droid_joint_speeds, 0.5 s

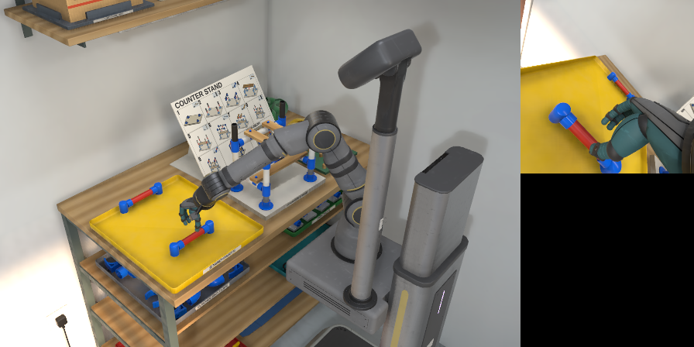R joints -41 21 7 104 -50 39 83, 442 301 74, 0 -1 -100, 100 -1 0, 33, tips 13 16 105, 18 62 106, 3 62 105. Torso joints 460. Base. Camera -541 1062 1097, 56 -60 -57, -73 -68 0

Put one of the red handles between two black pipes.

[0.01, 0.00, 0.00, 0.00, 0.00, 0.00, -0.01, 0.59, 0.000, 0.000, 0.000, 0.000, 0.000, 0.000, 0.000, 0.000, 0.000, 0.000, 0.000, 0.000, 0.000]
